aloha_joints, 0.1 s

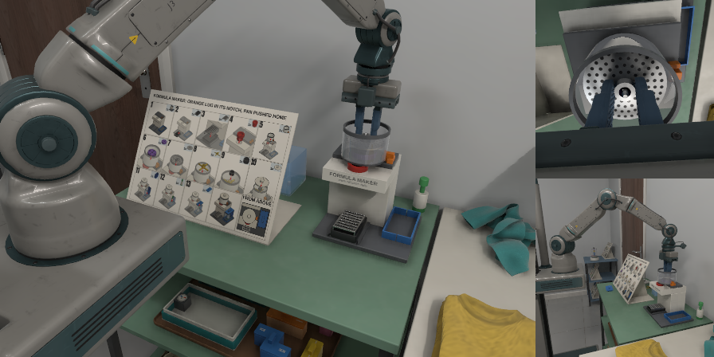R joints 32 47 6 77 -5 56 -25, 603 -292 230, 0 0 -100, 0 -100 0, 21. Torso joints 615. Base. Camera -264 -489 582, 79 40 -47, 45 -89 0
[0.552, 0.823, 0.097, 1.341, -0.084, 0.981, -0.434, 0.19, 0.615, 0.000, 0.000, 0.000]

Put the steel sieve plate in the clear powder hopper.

[0.552, 0.829, 0.097, 1.344, -0.085, 0.971, -0.434, 0.15, 0.615, 0.000, 0.000, 0.000]
